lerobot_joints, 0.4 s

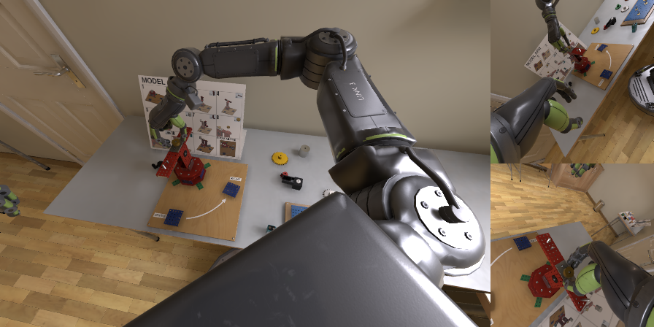R joints 100 30 -100 90 116 -52 -30, 494 -19 1014, 0 0 -100, 16 99 0, 30, tips 15 24 124, 23 69 125, 6 69 125, -10 41 65, -22 39 59. L joints 84 83 -66 109 118 -78 -38, 388 328 1083, 0 0 -100, -42 91 0, 40, tips 15 -19 125, 23 -74 125, 6 -75 126, -10 -40 66, -21 -39 60. Torso joints 430. Base. Head -30 55. Camera 85 -35 1388, 49 -28 -82, -50 -87 0
{"right_j1.pos": 99.6, "right_j2.pos": 30.4, "right_j3.pos": -99.9, "right_j4.pos": 89.7, "right_j5.pos": 115.8, "right_j6.pos": -51.6, "right_j7.pos": -29.6, "right_grip.pos": 31, "right_thumb_x.pos": 14.6, "right_thumb_y.pos": 24.4, "right_thumb_z.pos": 124.1, "right_index_x.pos": 23.5, "right_index_y.pos": 68.9, "right_index_z.pos": 125.4, "right_middle_x.pos": 6.3, "right_middle_y.pos": 69.1, "right_middle_z.pos": 125.0, "right_ring_x.pos": -9.6, "right_ring_y.pos": 40.7, "right_ring_z.pos": 65.3, "right_little_x.pos": -21.7, "right_little_y.pos": 39.1, "right_little_z.pos": 59.3, "left_j1.pos": 84.3, "left_j2.pos": 83.4, "left_j3.pos": -66.4, "left_j4.pos": 108.7, "left_j5.pos": 118.0, "left_j6.pos": -77.8, "left_j7.pos": -38.2, "left_grip.pos": 42, "left_thumb_x.pos": 14.8, "left_thumb_y.pos": -19.1, "left_thumb_z.pos": 124.8, "left_index_x.pos": 23.4, "left_index_y.pos": -74.3, "left_index_z.pos": 125.4, "left_middle_x.pos": 6.0, "left_middle_y.pos": -74.6, "left_middle_z.pos": 125.5, "left_ring_x.pos": -9.8, "left_ring_y.pos": -40.2, "left_ring_z.pos": 66.2, "left_little_x.pos": -21.4, "left_little_y.pos": -38.9, "left_little_z.pos": 59.6, "t1.pos": 430.3, "forward.pos": 0.0, "left.pos": 0.0, "turn_left.pos": 0.0, "pan.pos": -29.8, "tilt.pos": 55.1}

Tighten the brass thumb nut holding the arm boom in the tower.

{"right_j1.pos": 97.1, "right_j2.pos": 29.5, "right_j3.pos": -97.0, "right_j4.pos": 86.4, "right_j5.pos": 119.0, "right_j6.pos": -55.9, "right_j7.pos": -39.2, "right_grip.pos": 30, "right_thumb_x.pos": 14.7, "right_thumb_y.pos": 24.3, "right_thumb_z.pos": 124.0, "right_index_x.pos": 23.5, "right_index_y.pos": 69.0, "right_index_z.pos": 125.5, "right_middle_x.pos": 6.3, "right_middle_y.pos": 68.5, "right_middle_z.pos": 124.9, "right_ring_x.pos": -9.6, "right_ring_y.pos": 39.7, "right_ring_z.pos": 66.3, "right_little_x.pos": -21.4, "right_little_y.pos": 39.0, "right_little_z.pos": 58.7, "left_j1.pos": 84.3, "left_j2.pos": 83.5, "left_j3.pos": -66.4, "left_j4.pos": 108.7, "left_j5.pos": 118.0, "left_j6.pos": -77.8, "left_j7.pos": -38.2, "left_grip.pos": 42, "left_thumb_x.pos": 15.1, "left_thumb_y.pos": -18.5, "left_thumb_z.pos": 124.9, "left_index_x.pos": 22.7, "left_index_y.pos": -75.0, "left_index_z.pos": 125.3, "left_middle_x.pos": 6.0, "left_middle_y.pos": -74.7, "left_middle_z.pos": 125.5, "left_ring_x.pos": -9.9, "left_ring_y.pos": -40.3, "left_ring_z.pos": 65.5, "left_little_x.pos": -20.8, "left_little_y.pos": -38.9, "left_little_z.pos": 59.8, "t1.pos": 430.3, "forward.pos": 0.0, "left.pos": 0.1, "turn_left.pos": 0.0, "pan.pos": -29.8, "tilt.pos": 55.1}
